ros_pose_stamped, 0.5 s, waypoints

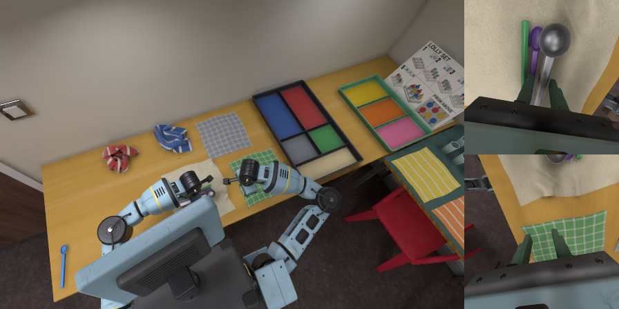R 417 -321 920, 1 1 -100, 100 1 1, 40. L 482 -108 850, 0 0 -100, -100 3 0, 30. Base. Camera 124 -91 1943, 41 -22 -89, -39 -92 4
right_pose: {position: {x: 0.4173, y: -0.3214, z: 0.9200}, orientation: {x: 0.702, y: 0.712, z: 0.004, w: 0.001}}
right_gripper: {position: 0.0399}
left_pose: {position: {x: 0.4823, y: -0.1075, z: 0.8502}, orientation: {x: 0.697, y: -0.717, z: -0.002, w: 0.000}}
left_gripper: {position: 0.0303}
base: {forward: 0.0000, left: 0.0000, turn_left: 0.000}

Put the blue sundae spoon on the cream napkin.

right_pose: {position: {x: 0.4171, y: -0.3214, z: 0.9202}, orientation: {x: 0.702, y: 0.712, z: -0.001, w: 0.001}}
left_pose: {position: {x: 0.4813, y: -0.0476, z: 0.8990}, orientation: {x: 0.630, y: -0.776, z: 0.001, w: -0.001}}
